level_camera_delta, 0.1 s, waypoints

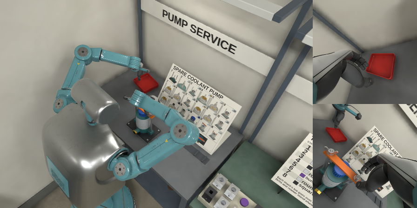R -4 1007 815, 0 100 0, 64 0 77, 38, tips 15 20 124, 24 73 125, 6 73 125. L -82 1086 1171, 0 100 0, -7 0 -100, 38, tips 15 -20 124, 23 -74 125, 6 -73 125. Base. Camera 1240, 2 76 65, 100 -3 0

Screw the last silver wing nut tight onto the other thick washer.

R500500500499447501499t501499500i501500500m500500500 L501499500500500500501t500500500i500500500m500500500 B500501500
